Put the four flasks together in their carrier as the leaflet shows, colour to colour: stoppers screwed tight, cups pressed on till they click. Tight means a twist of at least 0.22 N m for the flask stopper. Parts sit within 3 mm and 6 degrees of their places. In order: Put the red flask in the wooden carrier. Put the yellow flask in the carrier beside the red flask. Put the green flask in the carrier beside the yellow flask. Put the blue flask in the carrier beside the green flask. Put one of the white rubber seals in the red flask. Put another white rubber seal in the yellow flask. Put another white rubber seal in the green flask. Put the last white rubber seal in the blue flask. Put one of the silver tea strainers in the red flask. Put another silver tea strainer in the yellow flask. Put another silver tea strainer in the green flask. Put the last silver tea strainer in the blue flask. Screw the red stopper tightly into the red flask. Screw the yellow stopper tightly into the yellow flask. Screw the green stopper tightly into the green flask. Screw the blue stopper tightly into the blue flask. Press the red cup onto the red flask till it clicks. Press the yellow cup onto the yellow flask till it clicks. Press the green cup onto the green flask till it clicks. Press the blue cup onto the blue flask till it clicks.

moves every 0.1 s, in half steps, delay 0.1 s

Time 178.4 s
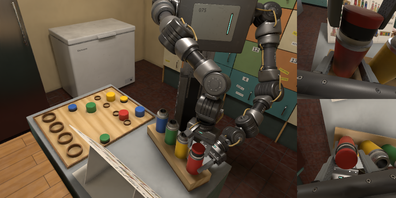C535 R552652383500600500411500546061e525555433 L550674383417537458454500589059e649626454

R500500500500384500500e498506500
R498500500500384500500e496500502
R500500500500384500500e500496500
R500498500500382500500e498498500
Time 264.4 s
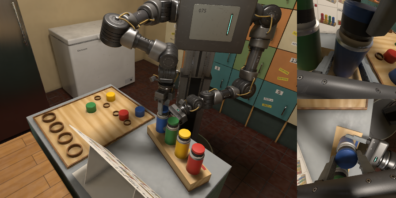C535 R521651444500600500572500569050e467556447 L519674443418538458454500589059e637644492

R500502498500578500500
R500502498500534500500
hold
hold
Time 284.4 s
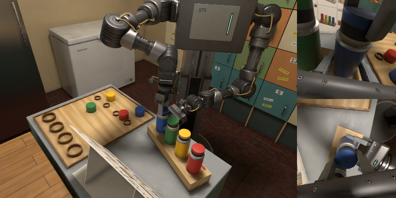C535 R521653444500600500567500575050e467558448 L519674443417537458454500589059e637643491

R500500500500578500500
hold
R500500498500510500500
hold
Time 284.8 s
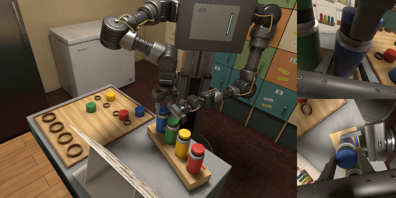C535 R521653444500600500592500540050e466559448 L519674443417537459456500590059e638643491

hold
R500500500498504500514 L500500500500496500515
R500500500498504500511
hold
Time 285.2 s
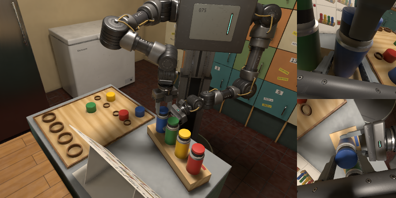C535 R521653444500600500592500539058e466559448 L519674443417537459456500590064e638643491

hold
R500492500 L510494504
R500478500e504470496 L524488511
R498468506500496500500e504450494 L545482520e522506507
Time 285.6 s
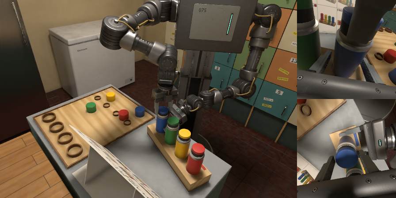C535 R521652444500600500593500538061e466557448 L520673443417537458454500589074e639644492

R493466516500492500500e498450500 L559476527e563506521
R475480529500480500509e477472515 L573470525
R450500542500462500500 L585470512
R426524543500442500500 L592472494
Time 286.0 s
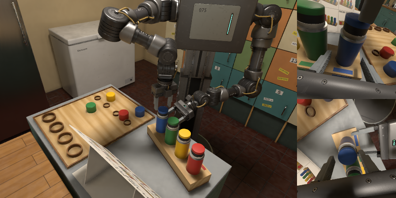C535 R518647447500600499589500546061e462551451 L532668448417538458454500589074e653644495

R413544536500424500500 L597476478
R411554530500414500500 L593480472
R413556532500410502500 L583482470
R420552539500408502500e435526573 L563486479
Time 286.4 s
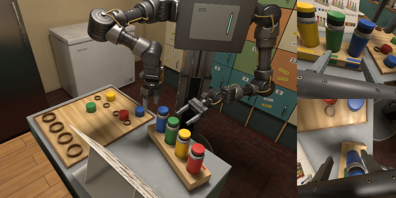C535 R502655454501600500555500583070e447558464 L550664444418538458454500589074e671641493

R424546551500408502500e439520575 L543490484
R428542559500408500500e443518581 L524494491
R431540567500408500500e444522590 L512498495
R429540567500408500500e443530609
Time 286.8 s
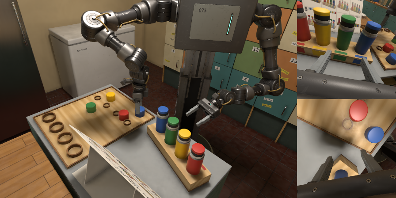C535 R488664464500600500497500600070e436562480 L558662441417538458454500589074e677639492

R425542565500412500500e449528614
R426544557498422500500e458512602
R436544547498436500500e475508577
R453540530498458500500 L500500500
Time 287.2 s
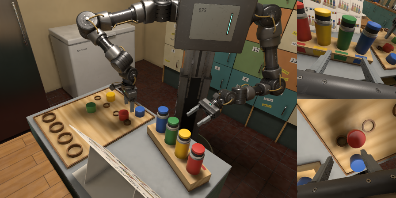C535 R473673476500600500445500583070e428566499 L558662441417537458454500589074e677639492

R471534517500476500500
R486524509500490500500
hold
R498502500
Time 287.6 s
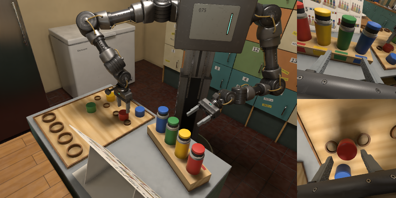C535 R468678480500600500433500574070e427567503 L558662441417537458454500589074e677639492

hold
hold
R502514500
R502528500
R500538500
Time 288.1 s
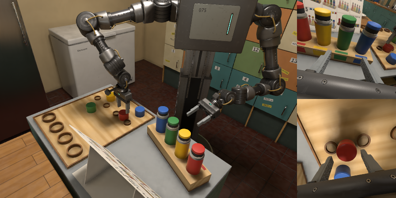C535 R468679480500600500433500574070e427568502 L558662441417537458454500589074e677639492

R498538500
R500534500
R502528502
R500516500
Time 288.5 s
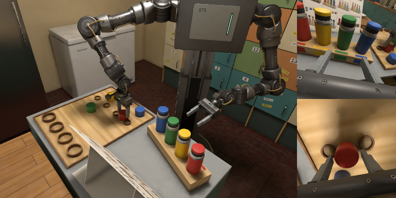C535 R468687480500600500433500574070e429573500 L558662441417538458454500589074e677639492

hold
R500500500
R502500500500500500460
R500500500500500500460
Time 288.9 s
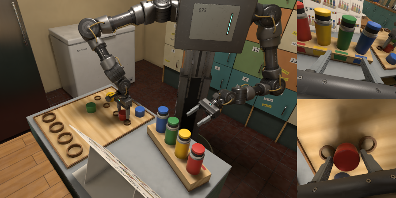C535 R468689480500600500433500574070e429573500 L558662441417537458454500589074e677639492

R500500500500500500460
R500498500500500500460
R500500500500500500490
R500498500500500500490
R500496500500500500490
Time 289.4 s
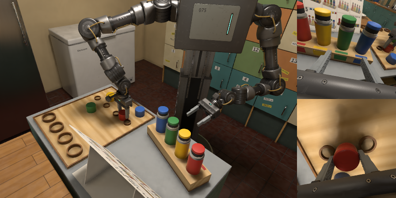C535 R468689480500600500433500574059e429573500 L558662441417537458454500589074e677639492

R502478500
R500458500
R500442500
R500440502
